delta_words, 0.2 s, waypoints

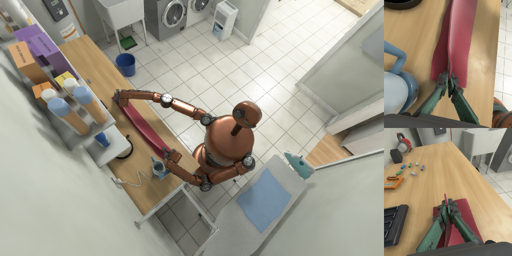R -543 1529 992, -49 58 65, 75 -10 66, 3. L -45 1530 435, -28 90 32, 75 0 66, 3. Camera 2450, 10 91 41, 99 -11 0

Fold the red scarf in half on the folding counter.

R left 1 up 3 tipaway 0 open 10 L left 1 up 3 tipaway 0 open 10
